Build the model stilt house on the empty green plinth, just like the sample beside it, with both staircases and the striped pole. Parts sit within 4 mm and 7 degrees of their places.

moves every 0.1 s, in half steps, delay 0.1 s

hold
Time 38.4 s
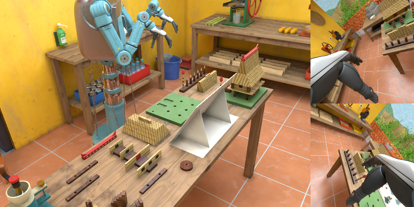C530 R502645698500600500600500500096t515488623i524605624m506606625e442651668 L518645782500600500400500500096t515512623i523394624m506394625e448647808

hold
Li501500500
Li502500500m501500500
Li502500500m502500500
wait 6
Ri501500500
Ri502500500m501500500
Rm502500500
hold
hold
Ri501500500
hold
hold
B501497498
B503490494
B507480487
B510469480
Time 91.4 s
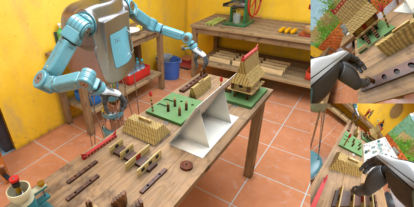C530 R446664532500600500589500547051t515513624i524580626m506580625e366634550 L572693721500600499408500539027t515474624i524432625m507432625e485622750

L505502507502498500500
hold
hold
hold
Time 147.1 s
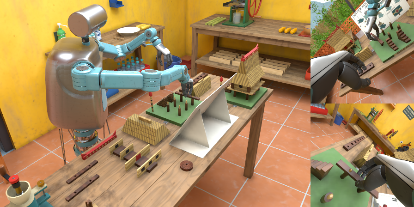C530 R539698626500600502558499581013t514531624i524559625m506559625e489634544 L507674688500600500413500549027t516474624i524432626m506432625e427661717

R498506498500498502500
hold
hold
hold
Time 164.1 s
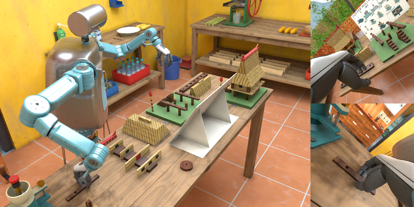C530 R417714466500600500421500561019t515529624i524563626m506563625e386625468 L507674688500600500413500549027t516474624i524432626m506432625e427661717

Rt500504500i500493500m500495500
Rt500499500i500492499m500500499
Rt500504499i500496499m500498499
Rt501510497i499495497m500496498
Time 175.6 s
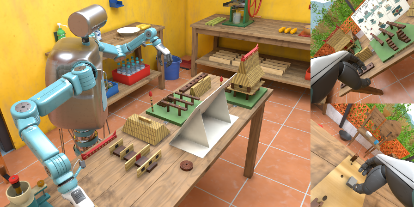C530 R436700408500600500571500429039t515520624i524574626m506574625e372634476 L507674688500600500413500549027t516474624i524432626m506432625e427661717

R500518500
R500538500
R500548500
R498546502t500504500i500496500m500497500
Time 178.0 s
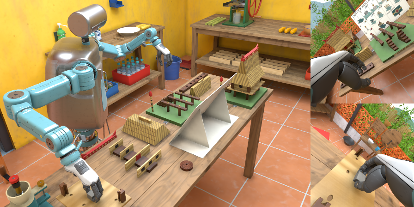C530 R442675423500600499578500438022t515528624i524565626m507566625e365621481 L507674688500600500413500549027t516474624i524432626m506432625e427661717

R543442589502478500500
R544452595502476500500
R545456599502476498500e497486506
R547460602502476498500e502490500
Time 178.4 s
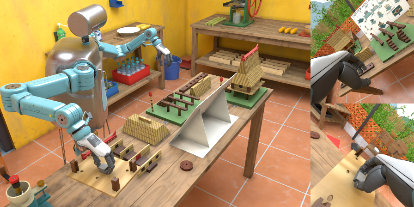C530 R451664442500600500588500452022t515528624i524565626m507566625e364616483 L507674688500600501413500549027t516474624i524432626m506432625e427661717

R547460602500476500500e509488495
R547460602500474500500t504523493
R545462599502474500500
R548464598502476498500
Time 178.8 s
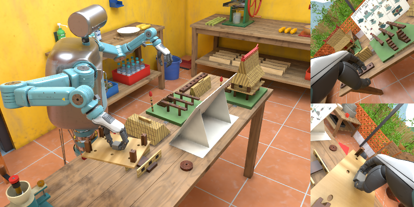C530 R461656463499600499595500468022t515528624i524565626m507566625e367613481 L507674688500600500413500549027t516474624i524432626m506432625e427661717

R547466600502476498500
R547466602502474500500
R545468603502474500500e555488467
R546472606500474498500e565494463
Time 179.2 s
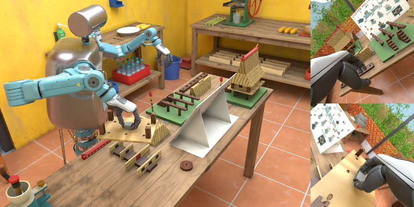C530 R471649484499600500599500486022t515528624i524565626m507566625e376609476 L507674688500600501413500549027t516474624i524432626m506432625e427661717

R547476604500474498500e578496461
R547480604502474500500e594496462
R547482604502476500500e608502464
R545484603502474500500e621512469
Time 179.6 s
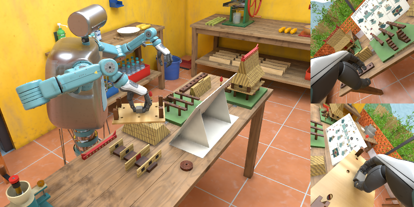C530 R481645506500600500600500504022t515528624i524565626m507566625e395608467 L507674688500600501413500549027t516474624i524432626m506432625e427661717

R545488601500474500500e639530474
R545492599500474498500e659552487
R545498599502476498500e678584505
R545500603502476500500e691600536
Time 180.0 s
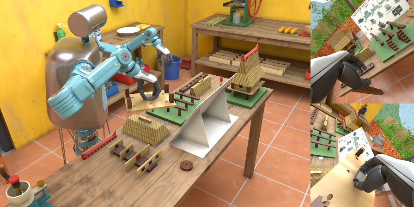C530 R490643527500600500598500522022t516528624i524565626m507566625e428619464 L507674688500600501413500549027t516474624i524432626m506432625e427661717

R546502608502474500500e678586562
R550504610500474500500e651556577
R550508610498474500500
R548512610500474498500
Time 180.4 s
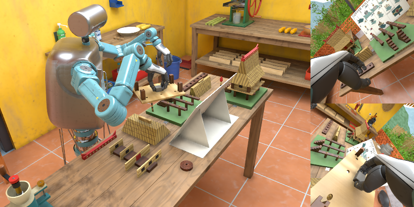C530 R500644549499600500592501539022t516528624i524565626m507566625e461633479 L507674688500600501413500549027t516474624i524432626m506432625e427661717

R546516608500474498500
R546518606500472498500
R546518606500472498500
R546520608502474500500
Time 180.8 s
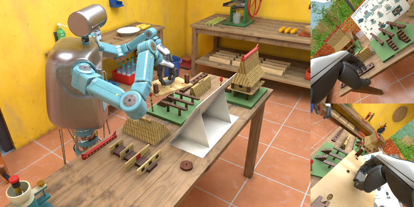C530 R510648572500600499583501556022t516528624i524565626m507566625e476638498 L507674688500600501413500549027t516474624i524432626m506432625e427661717

R546522610502474500500
R544528607502476498500
R545538601502476498500
R543554593502478498500
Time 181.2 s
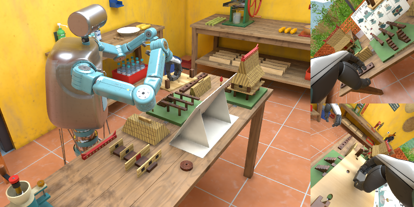C530 R520654594499600499572501570022t516528624i524565626m507566625e485640516 L507674688500600501413500549027t516474624i524432626m506432625e427661717

R540568584502478498500
R531584568502482498500
R526596551502488498500
R517600531502492498500
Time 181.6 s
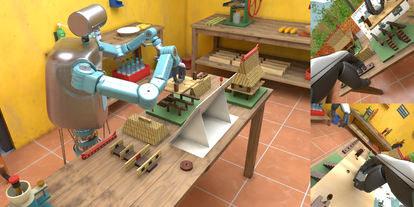C530 R526671609499600499562501578022t516528624i524565626m507566625e486648527 L507674688500600501413500549027t516474624i524432626m506432625e427661717

R509596516
R505578505500498498500
R502558500
R500530500
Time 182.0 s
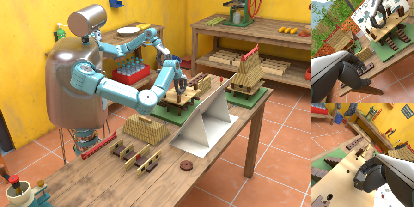C530 R528687611500600499561501580022t516528624i524565626m507566625e483655529 L507674688500600500413500549027t516474624i524432626m506432625e427661717

hold
hold
hold
R502500498502500500500
R502500498504502503500
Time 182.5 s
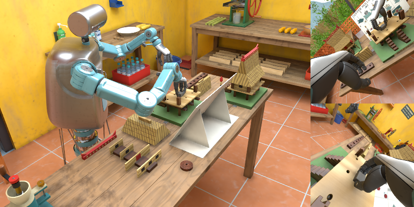C530 R528689611500600500561500580022t516528624i524565626m507566625e482656528 L507674688500600500413500549027t516474624i524432626m506432625e427661717

R504502499506504503500
R502506498
R500510498
R500510500
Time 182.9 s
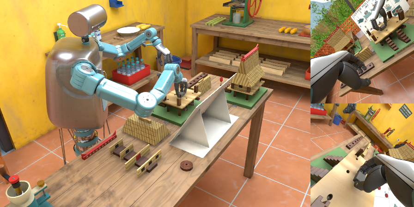C530 R528690611499600502562499578022t516528624i524565626m507566625e482658528 L507674688500600500413500549027t516474624i524432626m506432625e427661717

R500510502
R498510502
R498510500
R500510498
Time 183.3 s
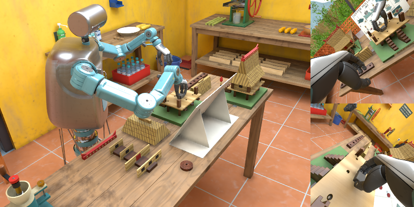C530 R528692611499600502562499579022t516528624i524565626m507566625e481659528 L507674688500600500413500549027t516474624i524432626m506432625e427661717

R500508500
R500506500
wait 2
Rt502513497i499493498m499495499
R500504500t500501500i500499500m500499500
Rt500499500i500501500m500501500
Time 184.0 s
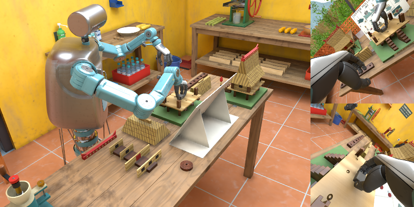C530 R528693611499600503562499579025t516526625i524566626m507567625e481659528 L507674688500600500413500549027t516474624i524432626m506432625e427661717

Rt500499500i500502500m500502500
Rt500499500i500502500m500502500
R500502500t500498500i500503500m500503500
R500488500t500492500i500508500m500507500
R500474500i500506499m500505500
R500464500t500495500
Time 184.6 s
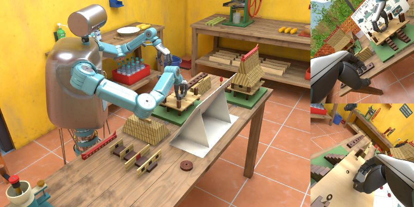C530 R528691611499600502562499579038t516520625i524573626m507573625e482658528 L507674688500600500413500549027t516474624i524432626m506432625e427661717

R500468498t500499500
R500482498t500501500i499500500
R500494500
hold
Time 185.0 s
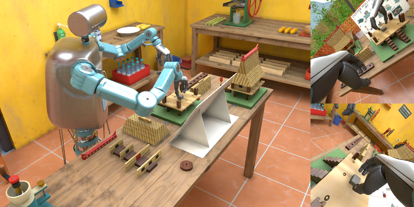C530 R528686611499600502562499578039t516520625i524574625m507573625e482656528 L507674688500600500413500549027t516474624i524432626m506432625e427661717

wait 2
R500494500 L500494500
R498480500e493492507 L498480500e498480502
R498462500e485480514 L498464500e494458501
R498448500500500498500e481468517 L498448500e494446499
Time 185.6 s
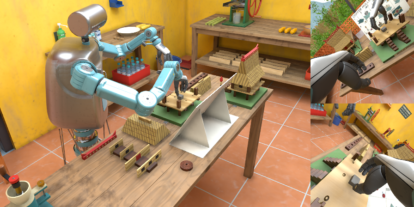C530 R528683611499600502562499579039t516520625i523574625m507573625e481654529 L507671688500600500413500549027t516474624i524432626m506432625e427657717

R498444500e483464517 L498442500e496444497
R500450500e485462516 L500450500e497448495
R502456500e485462514 L502456500e497452495
R500462500e485464514 L502462500e495454495
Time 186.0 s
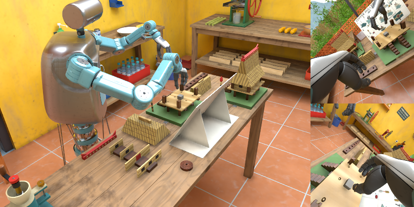C530 R528672611499600503562498579039t516520625i523574625m507573625e478646532 L507660688500600500413500549027t516474624i524432626m506432625e427645716

R500466500e483466515 L502464500e495456495
R500474500500500502500e481470515 L502474500e491460492
R502490500e485486514
hold
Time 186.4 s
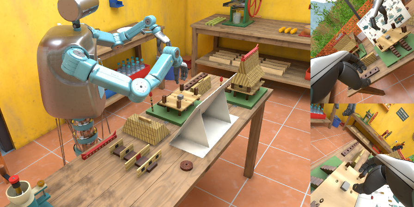C530 R528665611499600502562499579039t516520625i523574625m507573625e474640535 L507653688500600500413500549027t516474624i524432626m506432625e425637715

hold
hold
hold
hold
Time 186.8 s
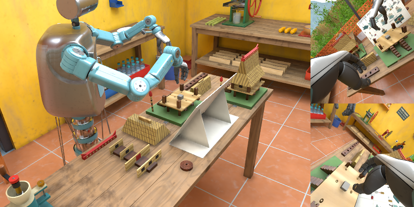C530 R528666611498600502562499579039t516520625i523574625m507573625e474641535 L507653688500600500413500549027t516474624i524432626m506432625e425638715

L500500500 B501503496
B504512486
B509525472
B514537457
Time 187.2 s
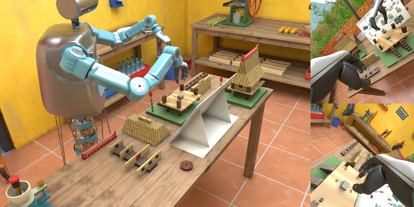C530 R529666610499600503564499577039t516520625i523574625m507573625e473641537 L510653688500600501414500551027t516474624i524432626m506432625e431638718

R501502504 B517547446
B520553438
B522556434
B522557434
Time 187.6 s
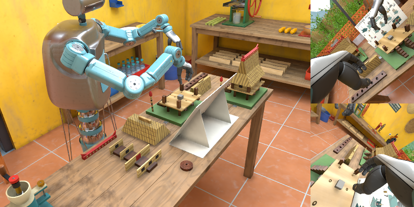C530 R535666607499600503576499565039t516520625i523574625m507573625e466641545 L529653687500600500424500565027t516474624i524432626m506432625e459638731

B521554437
B518547444
B514538454
B510528467
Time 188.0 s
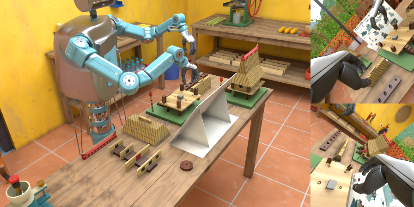C530 R541666603499600503587499550039t516520625i523574625m507573625e462641553 L550654682500600500437500578027t516474624i524432626m506432625e487638737

B506516482
hold
hold
hold
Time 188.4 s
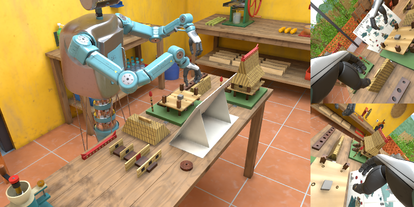C530 R542666601500600503589499545039t516520625i523574625m507573625e462641555 L556653680500600500441500581027t516474624i524432626m506432625e492638738

hold
hold
hold
hold
